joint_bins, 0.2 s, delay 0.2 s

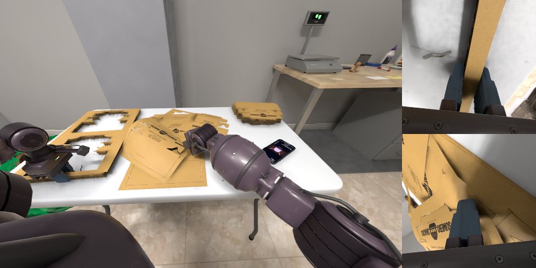R joints 107 -2 -66 64 -133 50 -75, 630 396 17, 20 67 -72, -22 -68 -70, 0. L joints -34 34 58 128 73 -84 -60, 221 599 17, 1 0 -100, -66 -75 -1, 18. Torso joints 62. Camera 332 58 415, 59 54 -60, 68 -74 0

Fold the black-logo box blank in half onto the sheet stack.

128 128 128 128 128 128 128 0 127 126 129 127 129 129 124 38 128
